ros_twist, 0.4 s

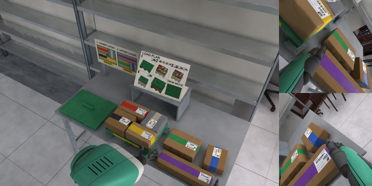R 579 -191 97, 16 95 -28, 82 -28 -50, 29, tips 56 104 74, 26 141 100, 4 153 102, -18 145 98, -40 123 85. L 496 113 97, 58 -76 -27, -58 -63 51, 30, tips 56 -104 74, 26 -144 96, 4 -153 102, -17 -142 102, -40 -123 85. Base. Camera -209 -492 1643, 47 54 -70, 73 -68 -3

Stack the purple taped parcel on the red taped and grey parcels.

right_twist: {linear: {x: -0.022, y: 0.071, z: -0.011}, angular: {x: 0.04, y: 0.01, z: 0.07}}
right_gripper: {position: 0.029}
right_thumb: {thumb_x: 0.000, thumb_y: 0.000, thumb_z: 0.000}
right_index: {index_x: 0.000, index_y: 0.000, index_z: 0.000}
right_middle: {middle_x: 0.000, middle_y: 0.000, middle_z: 0.000}
right_ring: {ring_x: 0.000, ring_y: 0.000, ring_z: 0.000}
right_little: {little_x: 0.000, little_y: 0.000, little_z: 0.000}
left_twist: {linear: {x: 0.014, y: -0.075, z: -0.008}, angular: {x: -0.04, y: -0.01, z: -0.06}}
left_gripper: {position: 0.030}
left_thumb: {thumb_x: 0.000, thumb_y: 0.000, thumb_z: 0.000}
left_index: {index_x: 0.000, index_y: 0.000, index_z: 0.000}
left_middle: {middle_x: 0.000, middle_y: 0.000, middle_z: 0.000}
left_ring: {ring_x: 0.000, ring_y: 0.000, ring_z: 0.000}
left_little: {little_x: 0.000, little_y: 0.000, little_z: 0.000}
cmd_vel: {linear: {x: 0.000, y: 0.001}, angular: {z: 0.002}}
